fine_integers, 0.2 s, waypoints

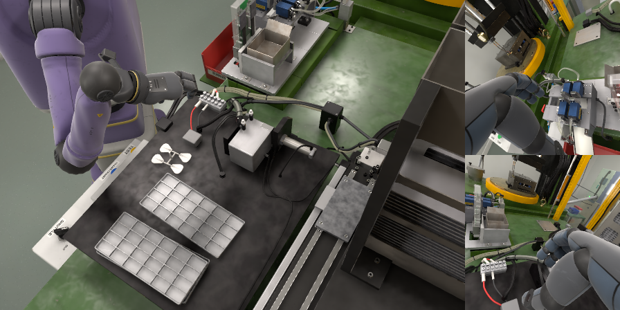R 276 -480 201, 12 33 -94, 99 -1 12, 50, tips 17 7 106, 26 72 107, 7 72 107. L 508 -7 241, 0 0 -100, -100 0 0, 83, tips 17 11 104, 26 -92 107, 7 -92 107. Camera 325 -1131 875, 5 56 -82, 98 -20 -7
27633,-47955,20059,-20685,-21015,-4867,4976,1692,695,10554,2632,7231,10672,718,7231,10672,50849,-652,24148,22212,-22209,-43,8260,1677,1078,10424,2632,-9179,10655,718,-9179,10655

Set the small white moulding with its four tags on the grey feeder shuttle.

24476,-53431,16059,-19206,-19703,-8161,2103,1687,2316,10560,2632,6031,10672,718,6031,10672,50894,-657,24155,22218,-22212,-23,8260,1677,1078,10424,2632,-9179,10655,718,-9179,10655
